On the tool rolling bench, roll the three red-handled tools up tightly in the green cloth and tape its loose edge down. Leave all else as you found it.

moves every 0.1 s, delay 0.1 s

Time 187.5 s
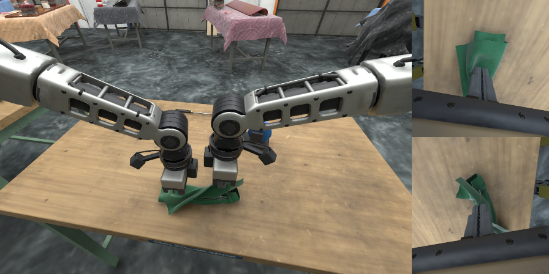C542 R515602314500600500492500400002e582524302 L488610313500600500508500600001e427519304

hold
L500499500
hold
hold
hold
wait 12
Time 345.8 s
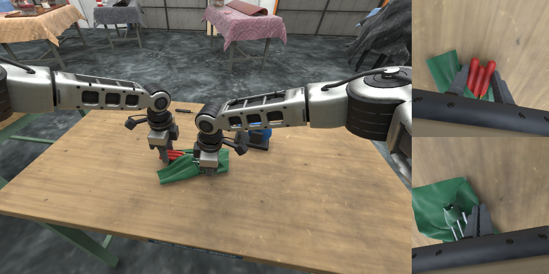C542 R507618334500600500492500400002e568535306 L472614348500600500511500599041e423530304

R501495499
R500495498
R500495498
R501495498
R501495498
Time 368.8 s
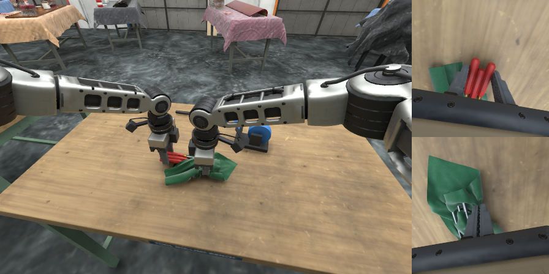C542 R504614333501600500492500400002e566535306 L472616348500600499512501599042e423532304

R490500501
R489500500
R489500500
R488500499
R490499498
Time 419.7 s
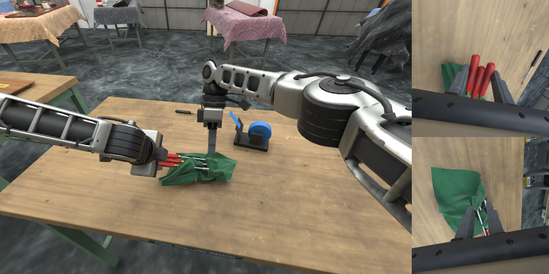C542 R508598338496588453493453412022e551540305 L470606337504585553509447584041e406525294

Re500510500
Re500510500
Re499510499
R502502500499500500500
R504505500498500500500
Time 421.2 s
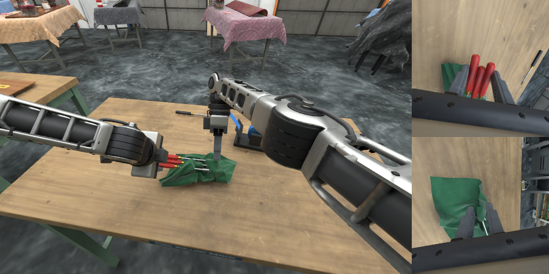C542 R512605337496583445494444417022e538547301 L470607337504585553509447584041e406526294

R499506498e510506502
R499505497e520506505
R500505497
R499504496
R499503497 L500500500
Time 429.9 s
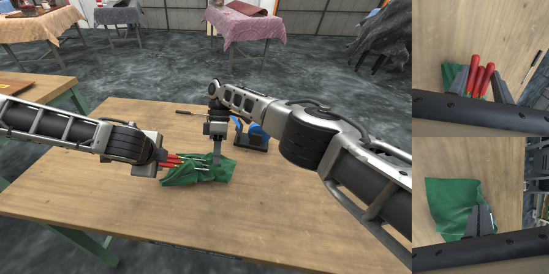C542 R512607335495583444494444417002e547549303 L470606337504585553509447584041e405525294

R501497502 L500500497
R500498502 L499500497
R500498502 L500500497
R500497502 L500500497
hold
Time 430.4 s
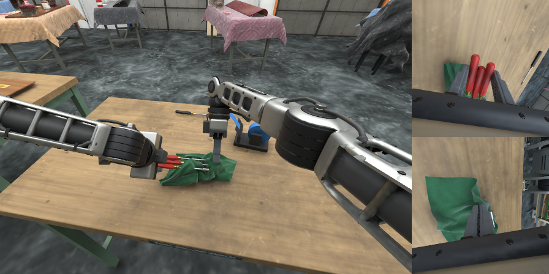C542 R512606336496583444494444417002e545548302 L470606336504585553508447584041e405525293

R500498502 L500501498
hold
L500500498
R500498501
hold
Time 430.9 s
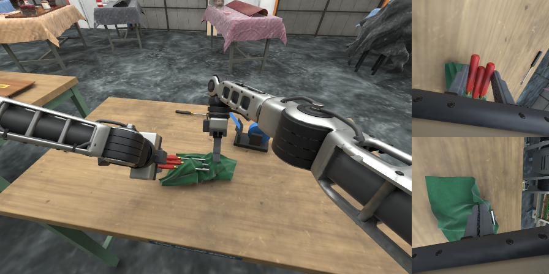C542 R512606336496583444494444417002e543548302 L469606336504585553508447584042e405526293

R500499501
hold
hold
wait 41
R500499501 L500500498
R500498501 L500500496
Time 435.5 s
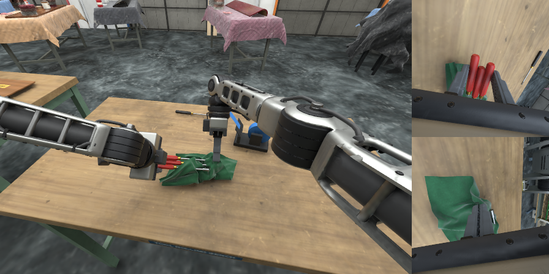C542 R512606337495583444494444417002e543548302 L470606335504585553508447584041e405525293

L500500496
R500498501 L500500496
R500498501501501500500 L500501496
R500497501 L500501496
R500498501 L500501497
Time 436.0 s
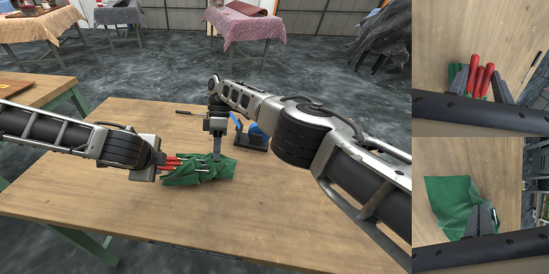C542 R512605337495583445493445417002e545547303 L470606333504585553508447584041e404526293

R500499501 L499500498
hold
L499500498
R501498500501500500500
hold
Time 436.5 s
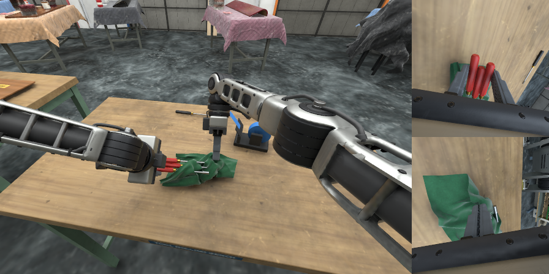C542 R512605337495583445493445417002e545547303 L469606333504585553508447584042e404526293

hold
hold
hold
hold
hold
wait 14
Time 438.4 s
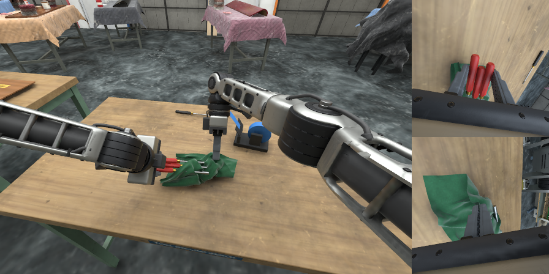C542 R512604337495584446494445416002e546547303 L469606333504585553508447584042e404526293

hold
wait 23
L499500498
R501498501 L499500497
R501497501501500499500 L499501496
L500501496
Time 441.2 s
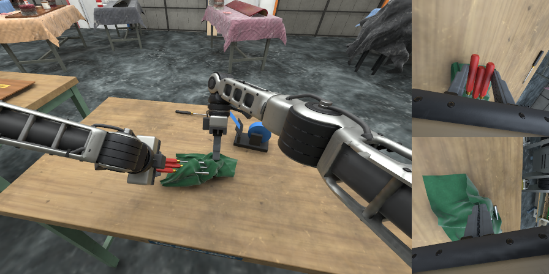C542 R512604337495584446494445416002e547547303 L469606332505585553508447584042e404526292

R502498501 L499501496
L500501496
R500498501 L500501496
L500499498
R500499500501500500500
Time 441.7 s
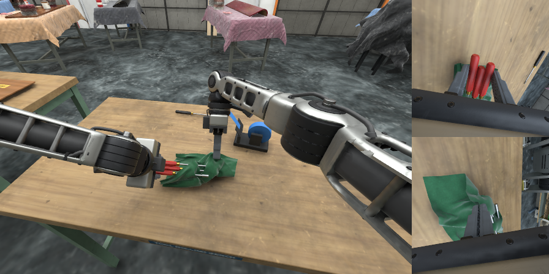C542 R512603337496584446493446416002e547547303 L469606330504585553509447584041e403526292

R500499500 L500499498
hold
R500499501
hold
hold
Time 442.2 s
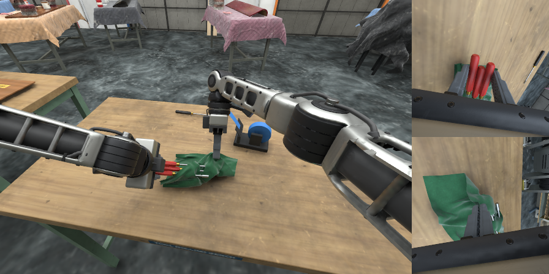C542 R512603337496585447493447416002e548547303 L469606330504585553508447584041e403526292

hold
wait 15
R500499500500500500514
R500499500500500500506
R500500500500500500508
hold
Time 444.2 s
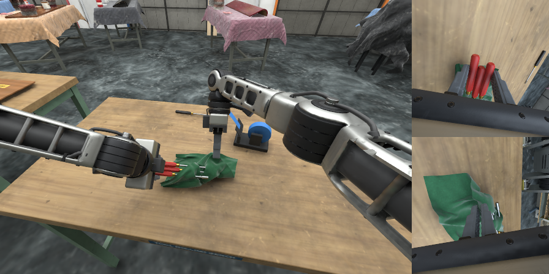C542 R512603337496585447493447416012e548546303 L469606330504585553510447584041e403526292

L500499501500500500500
R500498501502500500500
R500495501505500500500
R501491501506500500500
R503488500506500499504
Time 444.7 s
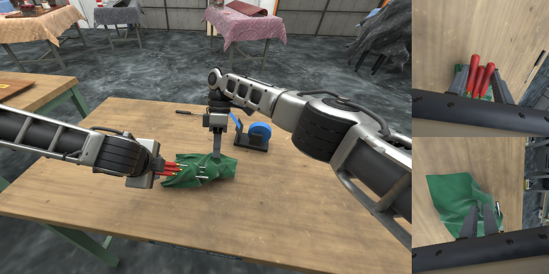C542 R512601338496588452493452413012e555546304 L469606330504585553510447584041e403526292

R502488500506500499500 L500500500498500500500
R501489500505500500500 L500501500495500500500e503493501
R500491499506500500500e516491501 L500501501493500501500
R500494499509500499500 L500500503493500501500
R499495497510500499500 L501500505493500500500
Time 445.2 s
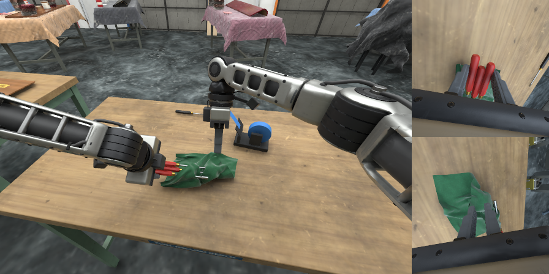C542 R513595337497593465493464407016e565541305 L469606330503589545510455589041e405523293

R498496495510500499500 L501501507493500500500
R497496493510500499500 L501501508493500501500
R497496491510500499500 L501500509493500501500
R497497491509500499500 L500499510493500500500
R496499492509500499500 L501499510493500500500
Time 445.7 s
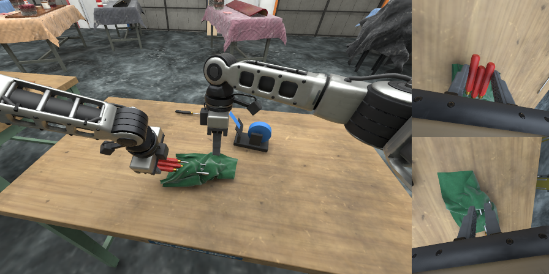C542 R511593333499599483492483402016e573539305 L469606335502595532511468594041e408521295

R495501492509500499500 L501499510493500500500
R496502492509500500500 L500499510493500501500
R495504491508500500500 L500499510493500501500
R494506491508500499500 L501500510493500500500e510499506
R494508490508500499500 L500500509493500500500
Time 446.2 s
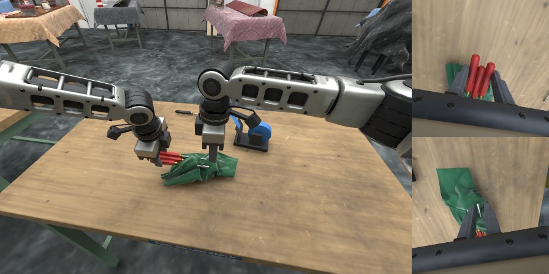C542 R508595329500600500492500400016e576539304 L470607341501598518511482598041e413521298

R493508490508500499500 L500500508493500501500
R494508492508500499500 L501500506493500501500
R495508494507499499500 L501500505493500500500
R496506495507500499500 L500500504493500500500
R497504497508500500500 L500500502493500501500
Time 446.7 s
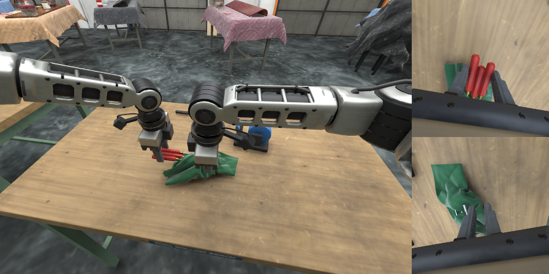C542 R506599325502599515492515402016e576540304 L470607344501600504511496599041e417523301

R499502499506500500500 L500500500495500501500
R500500500
hold
hold
hold
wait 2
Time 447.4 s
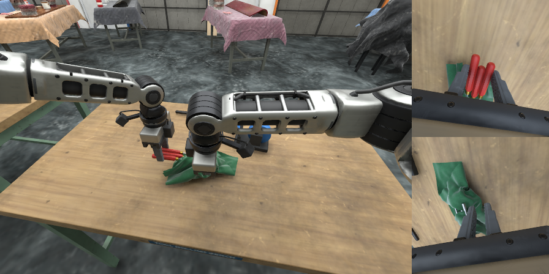C542 R505600324502598520492521402016e576540304 L470607344500600500511500599041e419524302

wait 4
R498506502500500500496
R496511505500500500493
R495512506
R495512506
R495512506
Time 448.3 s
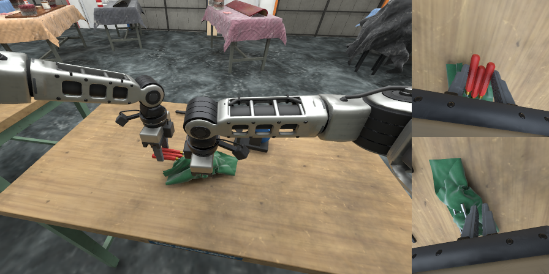C542 R503605327502598520492520402008e573543304 L470607344500600500511500599041e419524302

R496512506501500500492
R497512506
R497512505
R498512505e496503500
R499513506e496503500
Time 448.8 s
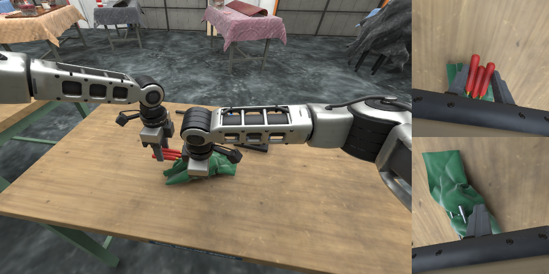C542 R501612330502598521492521403000e570546304 L470607344500600500511500599041e419524302

R498513506 L501500501502500499500
R499512505 L501500501504500499500
R499510503 L500500501504500499500
R500509502 L501500500504500499500
R500508502 L501500501505500499500
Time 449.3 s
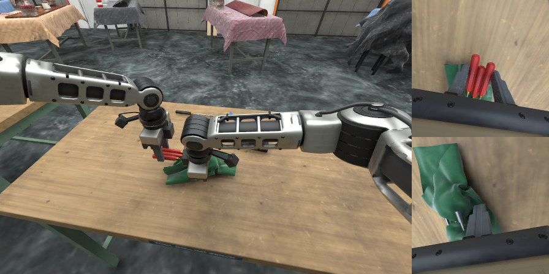C542 R501618332502598521492521403000e568549304 L470607344501600506511494599041e417524301

R500507501 L500501501505500499500
R500506500 L500501501504500499500
R499505500 L500501501504500500500
R500504500 L500501501505500499500
R500505500 L500501501504500499500
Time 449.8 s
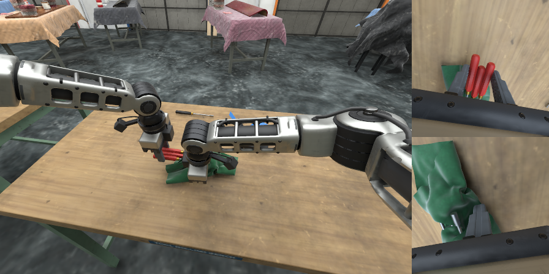C542 R500620333502598522492522403000e568551304 L470608345502599515511485598041e415523300

R500505500499500500500 L500501502505500499500e498496498
L500501503506500499500
L500500503505500499500
L500500504505500499500
L501501505506500499500
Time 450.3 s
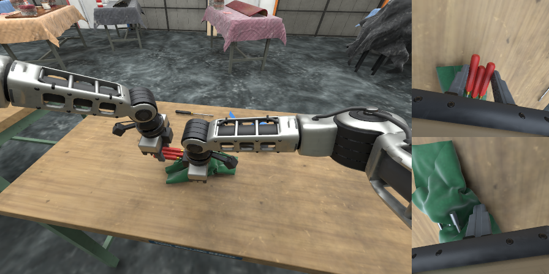C542 R500620333501598521492521403000e568550304 L470608347503597525511475596041e414522299

L501501505506500499500
L500501505505500499500
L500500505505500500500
L500500506506500499500
L501500506506500499500
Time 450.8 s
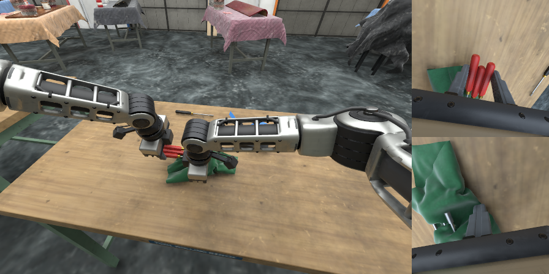C542 R500620333501598521492521403000e568550304 L471608349504593536511464593041e413522299

L501500505506500499500
L501500505506500499500
L500500504506499499500e494508498
L500499503505499499500e493509497
L500499502503500499500e496505498
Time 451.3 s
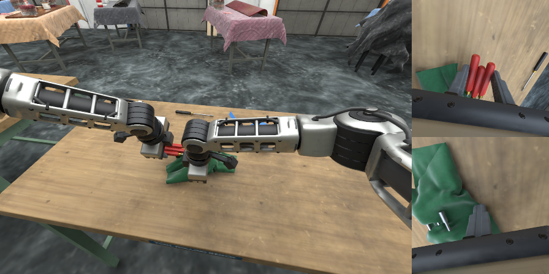C542 R500620333501598521492521403000e568550304 L471608351505589545510454588041e411525298

hold
hold
hold
hold
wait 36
L500500503
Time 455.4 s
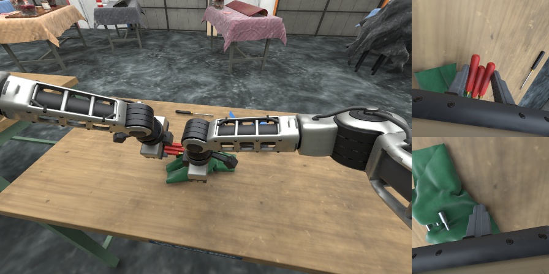C542 R500620333501598521492521403000e568550304 L471608352505588546510453588041e411525298

L500500506
L501500507
L501499507
L501499507
L500499506
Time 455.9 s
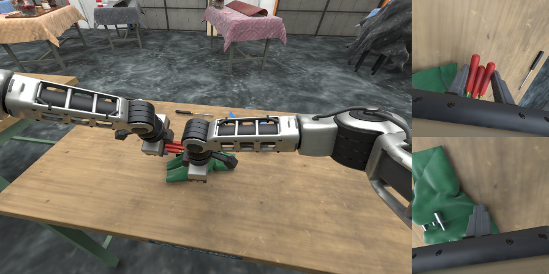C542 R500620333501598521492521403000e568550304 L471608355505589546511454588041e412526299

L500499506
L500499506
L500498505
L500498505
L500498504
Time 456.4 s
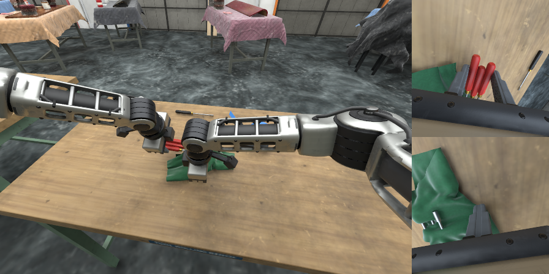C542 R500620333501598521492521403000e568550304 L471608357505589546512454588042e413526299

L500498504
hold
hold
hold
L500499502
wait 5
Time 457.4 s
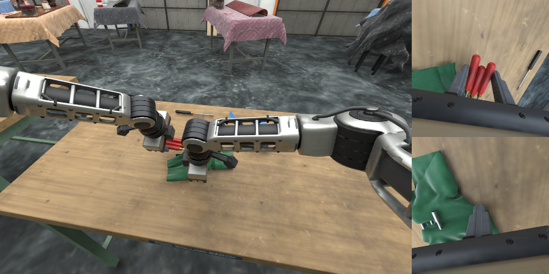C542 R500620333501598521492522403000e568550304 L471607357505589546511454588042e413526299

hold
hold
hold
hold
hold
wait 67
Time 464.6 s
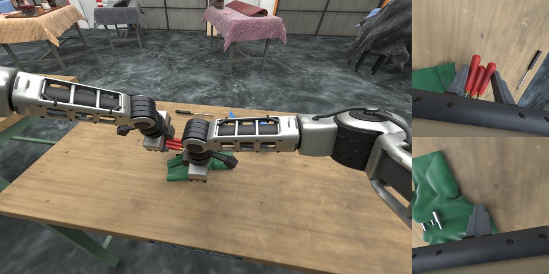C542 R500620333501598521492522403000e568550304 L471607357505589546511454588042e413526299

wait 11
L500500502503498499500
L500500502507498499500
L500500502508499498500
L500500502507499498500
L500500502507498498500
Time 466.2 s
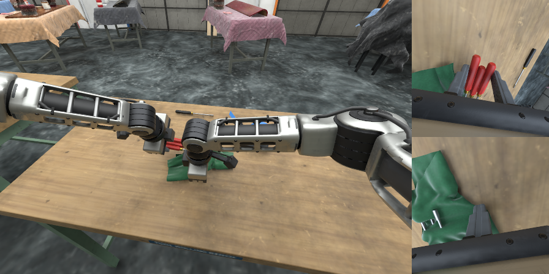C542 R500620333501598522492522403000e568550304 L471608358506584554511445583042e412527298

L500499502508498498500
L499499503508499499500
L499499503508499499500
L500499503508498498500
L501499502508498498500
